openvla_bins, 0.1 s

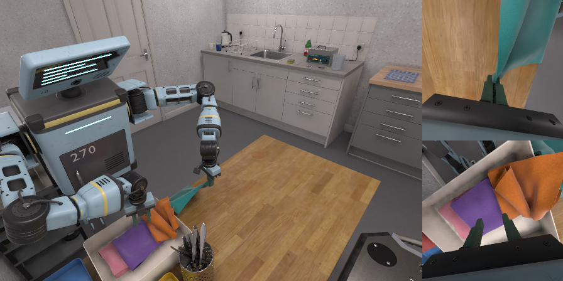R -281 329 942, -2 85 53, 88 -24 41, 41. L -2 209 1130, 4 84 54, -58 -42 69, 3. Base. Camera 1651, -4 -84 -54

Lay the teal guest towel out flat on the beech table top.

132 133 133 126 119 122 101 128 128 128 128 128 128 6 128 128 128
